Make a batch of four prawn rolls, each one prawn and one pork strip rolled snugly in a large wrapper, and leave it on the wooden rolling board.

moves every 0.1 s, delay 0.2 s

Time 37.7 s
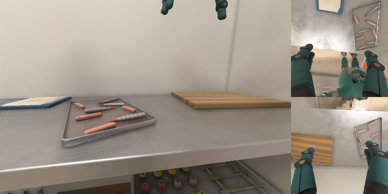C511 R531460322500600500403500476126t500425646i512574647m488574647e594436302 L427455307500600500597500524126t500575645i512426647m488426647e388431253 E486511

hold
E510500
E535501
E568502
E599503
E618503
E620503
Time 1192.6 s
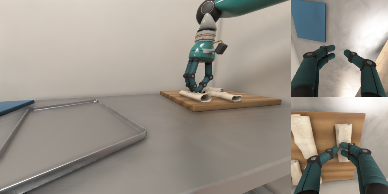C512 R545514347493600498404493472004t500489645i512510646m488510647e606448300 L385495279494598516536517408021t500520645i512481646m488481646e367446198 E482512

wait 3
R499501499t500491500i500509500m500509500
R499501499500500501500t500484500i500516500m500516500
R498502500499500503500
R498504500498500506500
R498505500498500507500
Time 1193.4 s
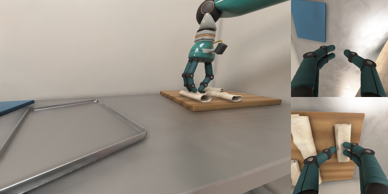C512 R544514347491600497405491472029t500476645i512522646m488522647e606448300 L385495279494598516536517408021t500520645i512481647m488481646e367446198 E482512

R499505499498500507500
R498505499498500506500
R498505499499500505500
R498504500499500504500
R499503499499500503500
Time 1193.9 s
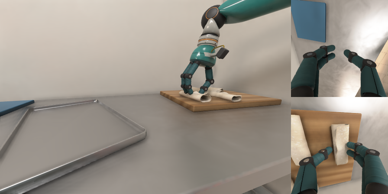C512 R543517346479598494406479472036t500473645i512526646m488526647e608450298 L385495279494598516536517408021t500520645i512481646m488481646e367446198 E482512

hold
R499502500
hold
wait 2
R500502500t500504500i500495500m500495500
R501503500499500501500
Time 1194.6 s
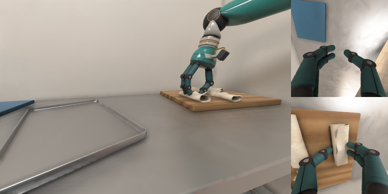C512 R543517346477597493407476473036t500473645i512526646m488526647e609451298 L385495279494598516536517408021t500520645i512481646m488481646e367446199 E482512

R502503501499500502500t500504500m500495500
R502503500t500504500i500497500
R502503500499500502500m500498499
R501503501499500503500t500503499i500497499m500497499
Rt500503499i500496499m500496499
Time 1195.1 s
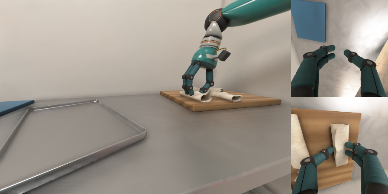C512 R544517347476597493407475473028t500477645i512521646m488521647e609451298 L385495279494598516536517408021t500520645i512481646m488481646e367446199 E482512

hold
R501502500
R501502500
Rt500501500
hold
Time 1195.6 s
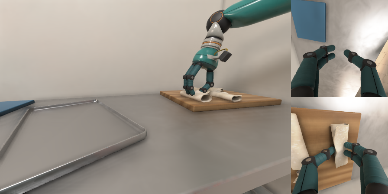C512 R544518347473596492408472473021t500480644i512519646m488518646e610451297 L385495279494598516536517408021t500520645i512481646m488481646e367446199 E482512

Ri500498500
Rm500499500
R501502500500500500500
R502501500499500504500t500501500i500498500
R503500500498500506500
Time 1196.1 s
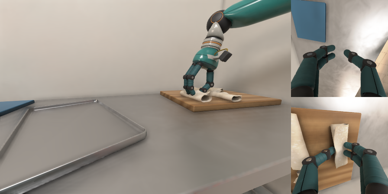C512 R544518347472596492408471473020t500481644i512518645m488517646e610451297 L385495279494598516536517408021t500520645i512481647m488481646e367446199 E482512

R503500500498500504500
Rt500499500
Rt500499501i500500501
Rt500498501m500501501
hold
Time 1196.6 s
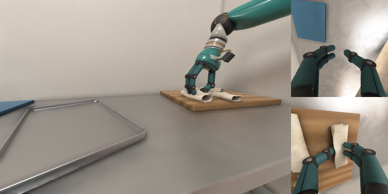C512 R544517347466594490410465474019t500481644i512517646m488517646e611452296 L385495279494598516536517408021t500520645i512481647m488481646e367446198 E482512

R500501500500500502500t500501500i500498500m500499500
R501500500499500504500t500502499i500497499m500497499
R502500500498500505500
R501500501499500505500t500502500
R501500501
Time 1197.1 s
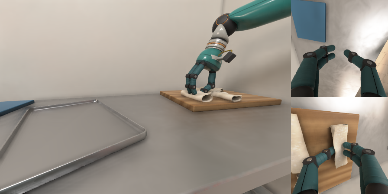C512 R545517347462592488412460474016t500482644i512516646m488515646e612452295 L385495279494598516536517408021t500520645i512481646m488481646e367446198 E482512

R501500500500500501500
Rt500501500i500499500m500499500
Rt500501500i500498500
Rm500498500
Rt500501500
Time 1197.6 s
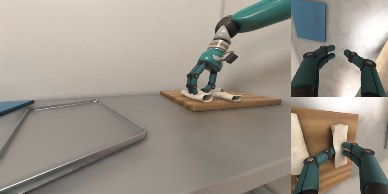C512 R545517347460591488413458474014t500484644i512515646m488514645e613453295 L385495279494598516536517408021t500520645i512481647m488481646e367446198 E482512

hold
hold
R499499500t500499501i500500501m500501501
R499498500i500501501
hold
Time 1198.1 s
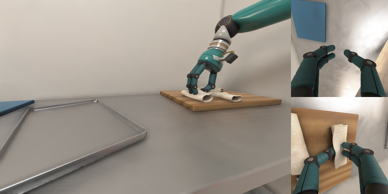C512 R545517347460591488413458475012t500484645i512514646m488513646e613453295 L385495279494598516536517408021t500520645i512481646m488481646e367446198 E482512

R500499500
R500498500i500499500m500499500
hold
R501499500
hold
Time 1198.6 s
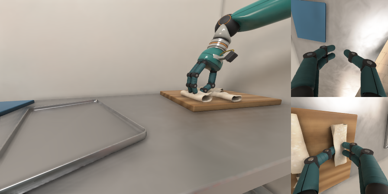C512 R545516347460591488413458474013t500483645i512514646m488514646e613452295 L385495279494598516536517408021t500520645i512481646m488481646e367446198 E482512

hold
Rt500499500i500504500m500504500
hold
Ri500503500
hold
hold
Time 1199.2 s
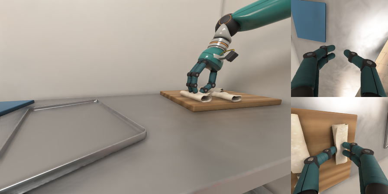C512 R545516347460591488413458474016t500483645i512516646m488516646e613452294 L385495279494598516536517408021t500520645i512481646m488481646e367446198 E482512

hold
R501499500
R502498500
R502497501
R501497501
R501497500
R501498500
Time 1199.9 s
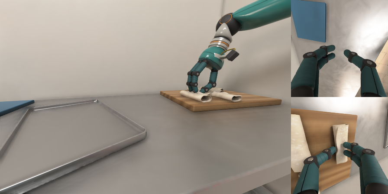C512 R546515347460591488413458475018t500482645i512517646m488517646e613452294 L385495279494598516536517408021t500520645i512481646m488481646e367446198 E482512

R501498500
hold
hold
hold
hold
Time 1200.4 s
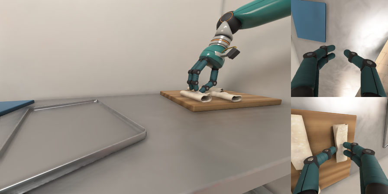C512 R546514347460591488413458474018t500482645i512517646m488517646e613452294 L385495279494598516536517408021t500520645i512481646m488481646e367446198 E482512

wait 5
R500495501501500497500
R500489501501501495500
R500487500502501493500
R500488500502501492500
R500489499502501491500
R500490498502501491500e495491502
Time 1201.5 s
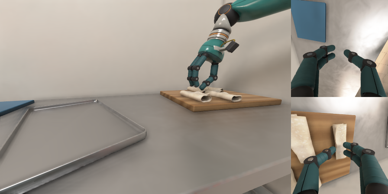C512 R546509347469595491409467475018t500482645i512517646m488517646e612450295 L385495279494598516536517408021t500520645i512481646m488481646e367446198 E482512

R500494499502501495500
R500498500
hold
hold
R500496499500500498500t500495500i500505500m500504500
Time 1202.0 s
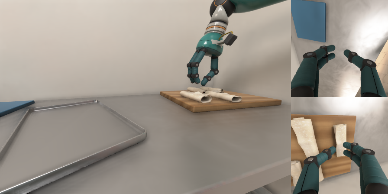C512 R547507347476597494406476475018t500482645i512517646m488517646e611448295 L385495279494598516536517408021t500520645i512481647m488481646e367446198 E482512

R500492499501501496500t500487500i500513500m500513500
R499489498502502494500t500479500i500521500m500520500
R500486498502502492500t500475500i500526500m500526500
R500485497502501491500t500480500i500520500m500520500
R500485496502501492500
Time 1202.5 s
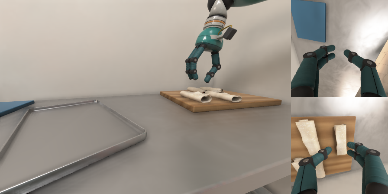C512 R547503346483598496404483477046t500467646i512531647m488531647e610447296 L385495279494598516536517408021t500520645i512481646m488481646e367446198 E482512

R500485496502501492500
R500485496501501492500
R499485496501501492500
R499485496501501493500i500501500
R500488496501501494500
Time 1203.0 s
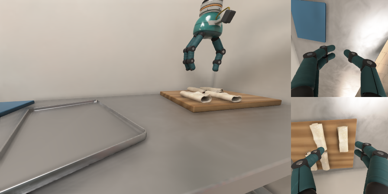C512 R547495344499600500402499478078t500452646i512547647m488547647e606444298 L385495279494598516536517408021t500520645i512481646m488481646e367446198 E482512

R500492496501501496500
R500496497
R500499499500500499500
hold
hold
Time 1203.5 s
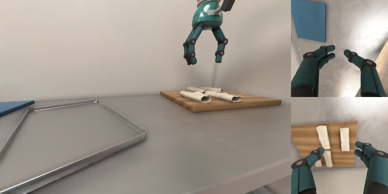C512 R547490342506600501402506480079t500451646i512547647m488547647e604442299 L385495279494598516536517408021t500520645i512481646m488481646e367446198 E482512

hold
R499500495t500492500i500508500m500509500 Lt500509500i500491500m500491500
R498499490t500487500i500513500m500514500 Lt500517500i500483500m500483500
R497498485i500512500 Lt500524500i500476500m500476500
R495498481 Lt500527500i500473500m500473500
R494498477 Lt500525500i500472500m500472500
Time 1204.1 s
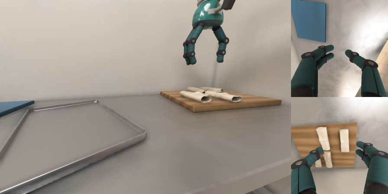C512 R547490339507600501402507480096t500443646i512556647m488556647e605441298 L385495279494598516536517408042t500530645i512471647m488471647e367446198 E482512

R494497475e504495493 Lt500519500
R494497475 Lt500512499
R493498476 Lt500506500
R494498478
R496498480 Lm500499500
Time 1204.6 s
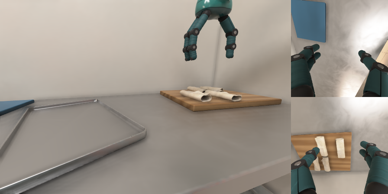C512 R543488326507600502402507480104t500439646i512560647m488561647e607439295 L385495279494598516536517408103t500561645i512440647m488441647e367446198 E482512

R497498484
R498499489
R499500494
hold
Lt500499500
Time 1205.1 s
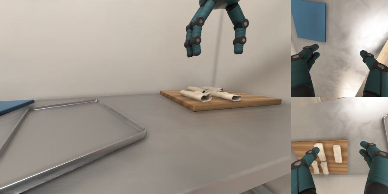C512 R541487318507600502402507480105t500439646i512560647m488561647e608439294 L385495279494598516536517408106t500563646i512440647m488439647e367446199 E482512

hold
hold
hold
hold
hold
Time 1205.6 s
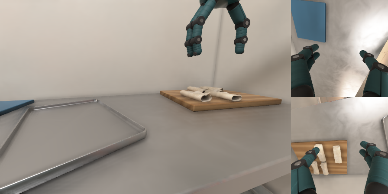C512 R541487318507600501402507480105t500439646i512560647m488561647e608439294 L385495279494598516536517408105t500562646i512440647m488439647e367446199 E482512

hold
hold
hold
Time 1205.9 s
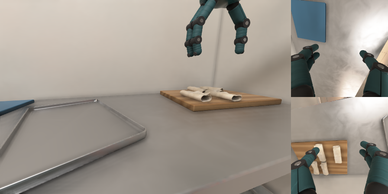C512 R541487318507600501402507480105t500439646i512560647m488561647e608439294 L385495279494598516536517408105t500562646i512440647m488439647e367446199 E482512

hold
hold
hold
hold
hold
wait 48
done
